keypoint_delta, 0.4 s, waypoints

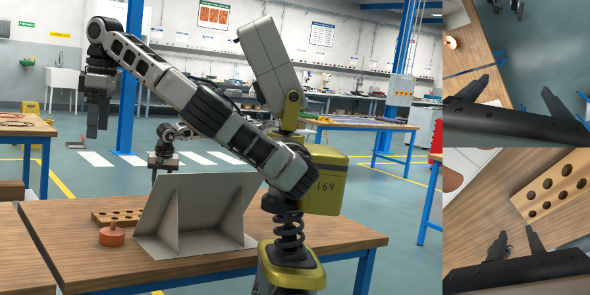R -167 495 1768, -4 98 21, -99 0 -16, 40. L -251 189 1069, 0 100 0, 5 0 -100, 110. Base. Camera 637, 2 18 98, 99 -12 0

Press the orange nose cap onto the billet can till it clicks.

R434506370514499484513500515 L500500500 B500500500
